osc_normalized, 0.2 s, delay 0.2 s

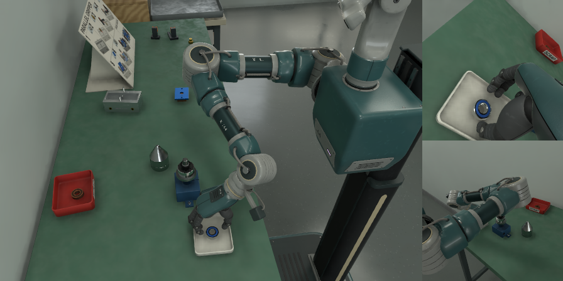R 412 121 39, 0 0 -100, 100 0 0, 48, tips 15 15 124, 23 78 125, 6 79 125, -10 41 66, -21 39 59. Base. Camera 474 609 821, -9 -72 -69, -99 13 -1

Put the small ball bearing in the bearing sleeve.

[0.007, 0.005, -0.036, 0.000, 0.000, 0.000, -0.01, 0.000, 0.000, 0.000, 0.000, 0.000, 0.000, 0.000, 0.000, 0.000, 0.000, 0.000, 0.000, 0.000, 0.000, 0.000, 0.000, 0.000, 0.000]
